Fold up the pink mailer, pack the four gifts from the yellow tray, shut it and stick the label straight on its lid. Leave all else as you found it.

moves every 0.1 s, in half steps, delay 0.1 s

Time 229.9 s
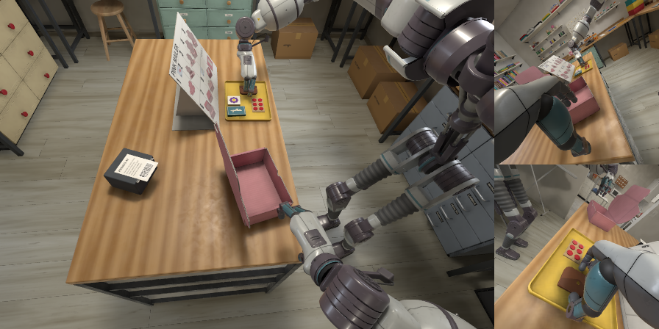C556 R515692481500600500506500400035t523521639i523598640m508554593e605591536 L543662299492597524532526409095t521500653i530384655m506384654e650635210

hold
R501504502498500499500t501504494i501496495
R501508504496500499500t501505494i502495495
R501508504i501498498
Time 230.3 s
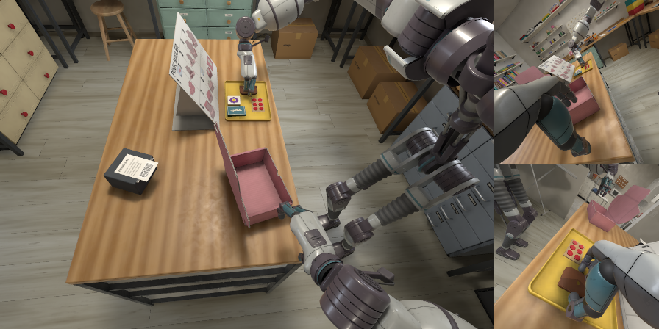C556 R515692481500600499506499400032t524522637i524595639m508554593e605591536 L543662299492597525532526409095t521500653i530384655m506384654e650635210

R499506502t500500503i500499502m500500499
Rt499500504i499497502m500500496
Rt499501503i500497500
Rm500500496
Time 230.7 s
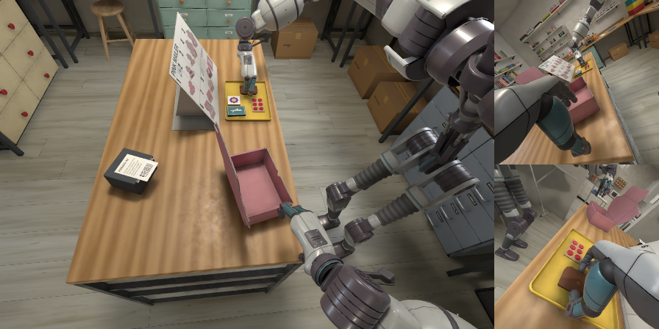C556 R515692481501600498506498400029t524524636i524593638m508554591e605590536 L543662299492597525532526409095t521500653i530384655m506384654e650635210

Ri500498500m500500496
hold
Rm501500496
hold
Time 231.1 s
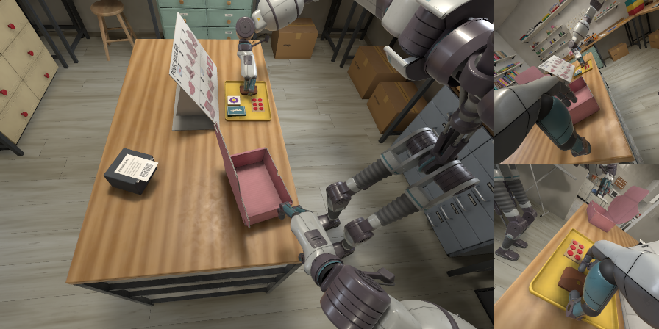C556 R515692481501600499506499400029t524524637i524593638m508554586e605590536 L543662299492597525532526409095t521500653i530384655m506384654e650635210

hold
R499504502m500501498
R499500502
R499494502
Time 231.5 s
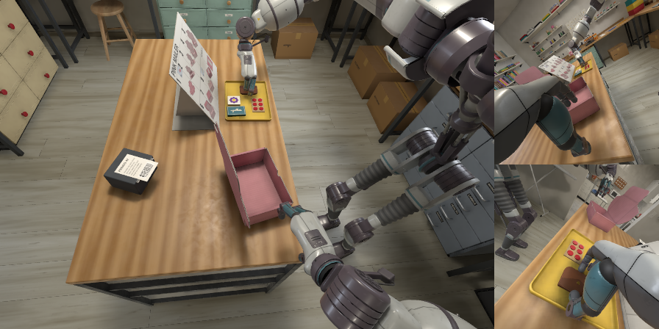C556 R515692481501600498506498400029t524524637i524593638m509555583e605591536 L543662299492597525532526409095t521500653i530384655m506384654e650635210

R500490500t500502499i500497499
R500484500
R500480500
R500478500t500503499m500500499
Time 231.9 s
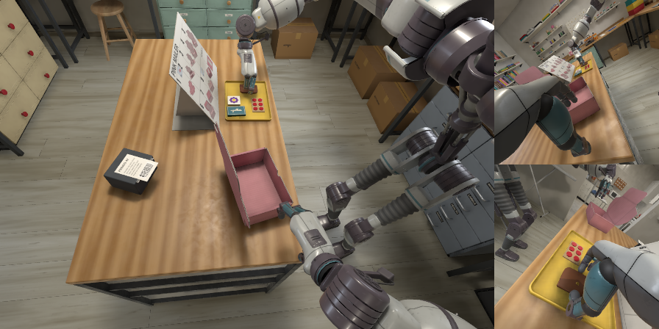C556 R515690481501600498506498400029t524524637i524592638m509555582e606591536 L543662299492597525532526409095t521500653i530384655m506384654e650635210

R500480500m500500498
R498480499i500497499m500500498
R500482500m500500498
hold
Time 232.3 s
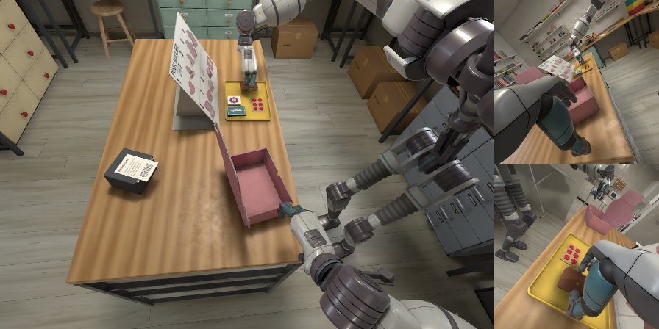C556 R515686481501600498506498400029t524524636i524592638m509555580e608590537 L543662299492597525532526409095t521500653i530384655m506384654e650635210

R500496500
hold
hold
R502496494
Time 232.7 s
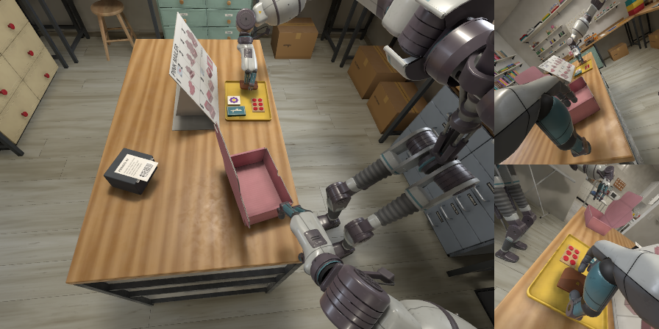C556 R515685481501600498506498400029t524524636i524592638m509555579e608590537 L543662299492597525532526409095t521500653i530384655m506384654e650635210

R502490488500498500500
R503480476
R503470463500496500500
R503460447500496500500e499504498
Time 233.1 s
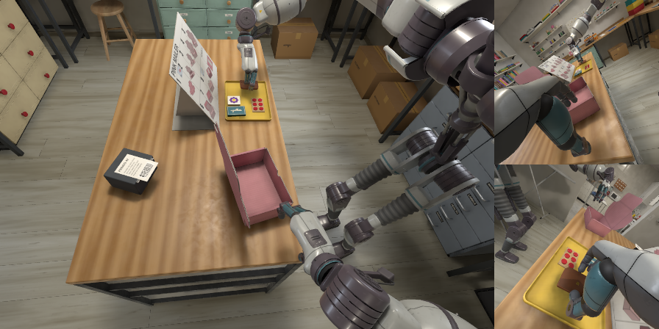C556 R516682478501600498507498400029t524524636i524592638m509555579e608590537 L543662299492597524532526409095t521500653i530384655m506384654e650635210

R500450437500494500500e492504498
R501448427498494499500
R501452419498494499500
R502460411500494500500
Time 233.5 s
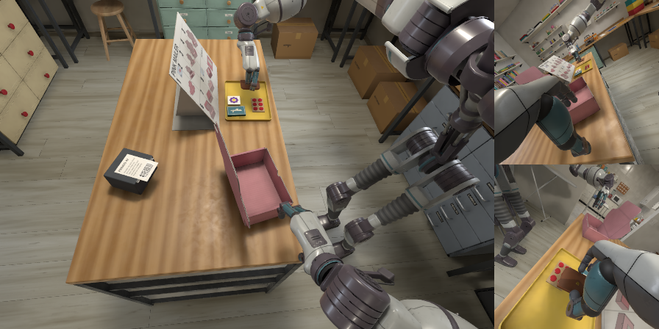C556 R516672465501600498510498401029t524524636i524592638m509555579e607590536 L543662299492597525532526409095t521500653i530384655m506384654e650634210

R501466406500494500500
R500480404498494499500
R500492404498494499500
R499498406498494501500
